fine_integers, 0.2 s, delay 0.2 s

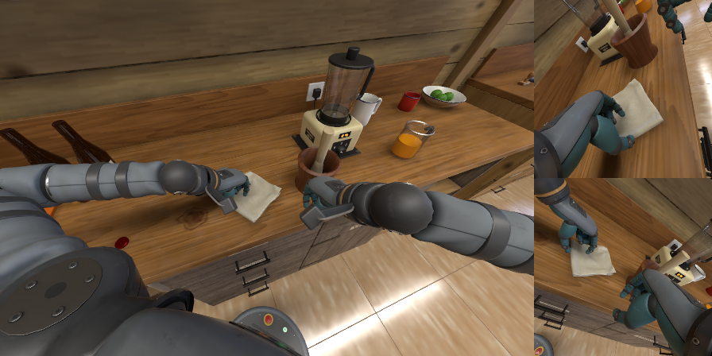R 364 35 113, -2 11 -99, 79 62 5, 13, tips 15 27 124, 15 66 126, 7 43 74, -10 40 66, -21 39 60. L 353 234 51, 3 -1 -100, -98 20 -3, 25, tips 15 -19 125, 15 -75 126, 6 -43 74, -10 -41 66, -22 -39 59. Camera 124 35 489, 59 28 -76, 43 -90 0
36418,3507,11282,-13407,-27604,-1394,1288,1511,2707,12447,1471,6643,12580,655,4347,7442,-959,3971,6645,-2144,3892,5963,35261,23395,5114,-19802,24144,-364,2525,1455,-1893,12457,1472,-7493,12597,641,-4343,7441,-996,-4064,6600,-2150,-3933,5934

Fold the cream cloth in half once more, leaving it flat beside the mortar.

36486,3478,11246,-13408,-27598,-1394,1305,1527,2715,12449,1461,6614,12577,642,4360,7487,-963,3972,6657,-2129,3895,5966,35201,23410,4960,-19797,24143,-360,2503,1466,-1868,12458,1463,-7499,12594,635,-4340,7448,-998,-4064,6605,-2143,-3940,5955
